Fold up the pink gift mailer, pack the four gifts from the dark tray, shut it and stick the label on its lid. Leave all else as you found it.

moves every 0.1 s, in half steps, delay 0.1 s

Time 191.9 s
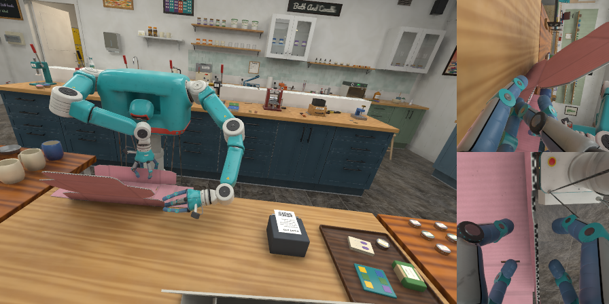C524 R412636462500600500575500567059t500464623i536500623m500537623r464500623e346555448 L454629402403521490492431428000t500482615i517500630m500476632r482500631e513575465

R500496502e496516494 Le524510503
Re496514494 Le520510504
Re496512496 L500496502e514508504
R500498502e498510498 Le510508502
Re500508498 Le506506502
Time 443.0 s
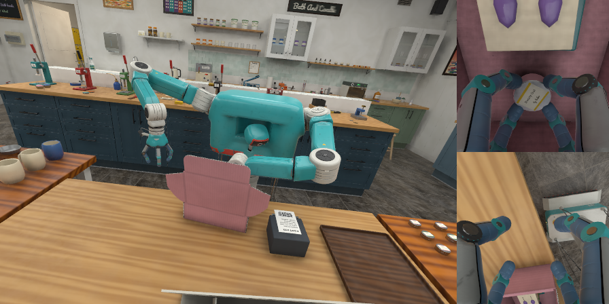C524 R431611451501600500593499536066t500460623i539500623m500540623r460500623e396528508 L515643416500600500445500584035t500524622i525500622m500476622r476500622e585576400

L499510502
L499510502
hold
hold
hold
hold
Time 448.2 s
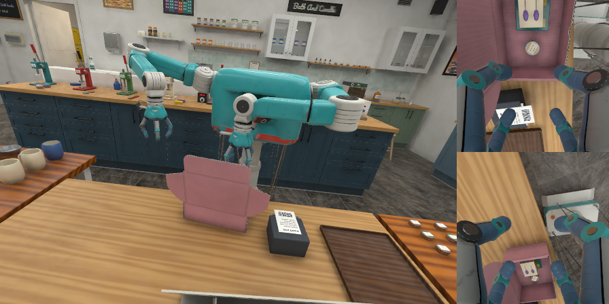C524 R431579451501600500593499536066t500460623i539500623m500540623r460500623e394507511 L515586417500600500445500584064t500539623i538500623m500461623r462500623e585528398

R499460502e497474501 L502460501e500462500
R499460502e497472501 L502460501e500460500
R501466503e498474499 L500466500e499462502
R502478501e496486499 L499478502e497474501
Re496500499
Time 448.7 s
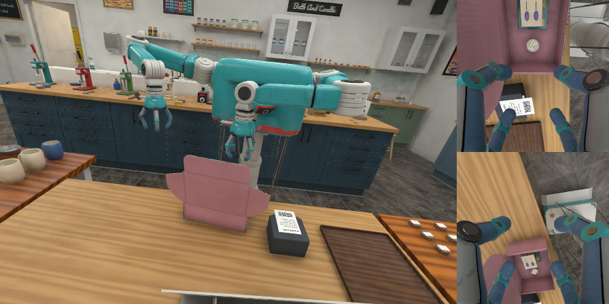C524 R431571451501600500593499536066t500460623i539500623m500540623r460500623e394501511 L515578416500600500445500584064t500539623i538500623m500461623r462500623e585518398

hold
hold
hold
hold
E496500
E477502
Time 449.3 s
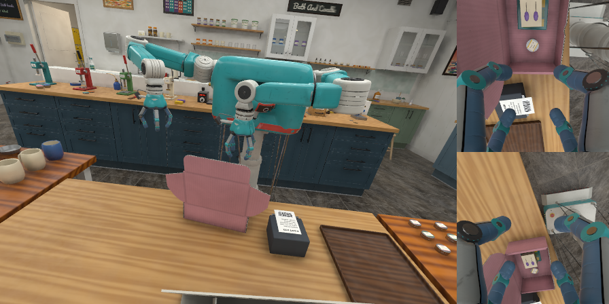C524 R431571451501600500593499536066t500460623i539500623m500540623r460500623e393501511 L515578417500600500445500584064t500539623i538500623m500461623r462500623e585518398

E446505
E412509
E386511
R500496502 E374512
E381511
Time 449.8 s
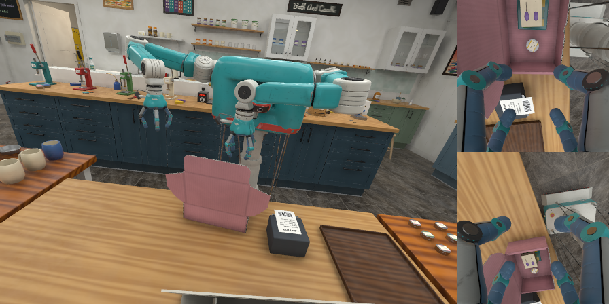C524 R431571451501600500593499536066t500460623i539500623m500540623r460500623e393501511 L515578416500600500445500584064t500539623i538500623m500461623r462500623e585518398

E404509
E439506
hold
R501496502
hold
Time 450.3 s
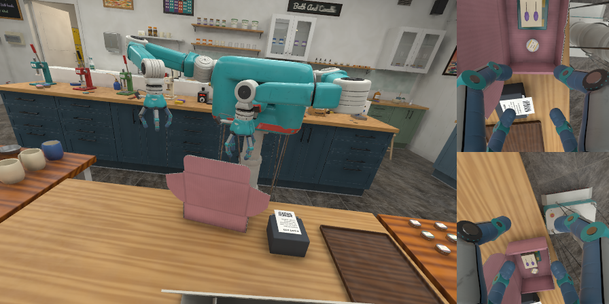C524 R431571451501600500593499536066t500460623i539500623m500540623r460500623e393501511 L515578416500600500445500584064t500539623i538500623m500461623r462500623e585518398

hold
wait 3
Lt500504501i504500501m500496501r496500501
Lt500515503i515500503m500486503r485500503
Lt500524502i526500501m500474502r474500502
Lt500527499i529500498m500471499r471500499
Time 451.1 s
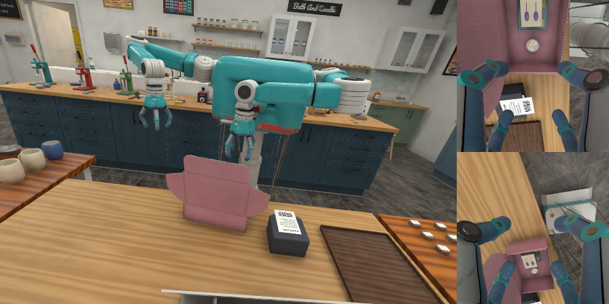C524 R431571451501600500593499536066t500460623i539500623m500540623r460500623e393501511 L515578416500600500445500584091t500552626i552500626m500448626r448500626e585518398

Lt500518498i521500497m500479497r479500497
Lt500511497
hold
hold
Lt500501500
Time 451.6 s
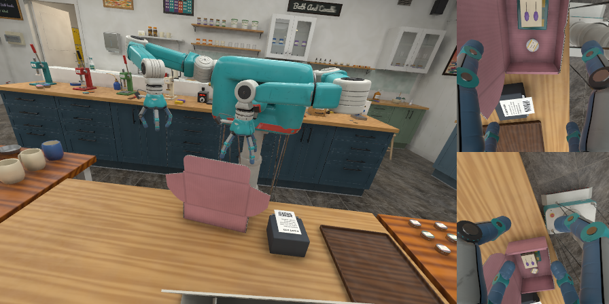C524 R431571451501600500593499536066t500460623i539500623m500540623r460500623e393501511 L515578416500600500445500584126t500572623i572500623m500428623r428500623e585518398

L501496502
L501494502
Re501504502 Le500502500
R501494502
Re502508504 Le500506500
Re502512504 Le500508500
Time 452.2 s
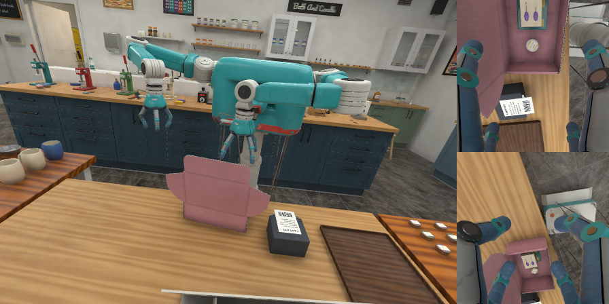C524 R431570451501600500593499536066t500460623i539500623m500540623r460500623e394502512 L515577417500600500445500584126t500573623i573500623m500428623r428500623e585518398

Re502516504 Le500512500
Re503516505 Le500510500
Re503520505 Le500512500
Re503522505 Le500514500
Re503522505 L501494502e500514500
